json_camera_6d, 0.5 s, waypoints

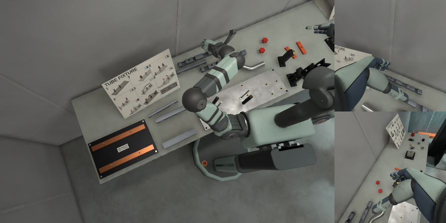R 709 -409 975, -58 -30 76, 81 -25 52, 81, tips 13 -10 103, 18 89 104, 3 90 105, -11 90 102. L 232 -343 990, 42 -41 81, 90 28 -33, 81, tips 13 10 103, 18 -89 104, 3 -89 105, -11 -90 102. Base. Camera 1258, -1 -26 -97
{"right": {"position": [0.709, -0.409, 0.975], "rotation": [-0.033, -0.919, -0.392, 0.814, -0.252, 0.523], "gripper": 0.081, "thumb": [0.013, -0.010, 0.103], "index": [0.018, 0.089, 0.104], "middle": [0.003, 0.090, 0.105], "ring": [-0.011, 0.090, 0.102]}, "left": {"position": [0.232, -0.343, 0.990], "rotation": [0.089, -0.872, -0.482, 0.902, 0.275, -0.332], "gripper": 0.081, "thumb": [0.013, 0.010, 0.103], "index": [0.018, -0.089, 0.104], "middle": [0.003, -0.089, 0.105], "ring": [-0.011, -0.090, 0.102]}, "base": [0.000, 0.000, 0.000]}

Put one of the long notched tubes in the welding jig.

{"right": {"position": [0.700, -0.401, 0.966], "rotation": [-0.040, -0.915, -0.402, 0.817, -0.262, 0.514], "gripper": 0.081, "thumb": [0.013, -0.010, 0.103], "index": [0.018, 0.089, 0.104], "middle": [0.003, 0.090, 0.105], "ring": [-0.011, 0.090, 0.102]}, "left": {"position": [0.223, -0.334, 0.985], "rotation": [0.083, -0.867, -0.491, 0.900, 0.277, -0.337], "gripper": 0.081, "thumb": [0.013, 0.010, 0.103], "index": [0.018, -0.089, 0.104], "middle": [0.003, -0.089, 0.105], "ring": [-0.011, -0.090, 0.102]}, "base": [-0.002, 0.001, 0.002]}
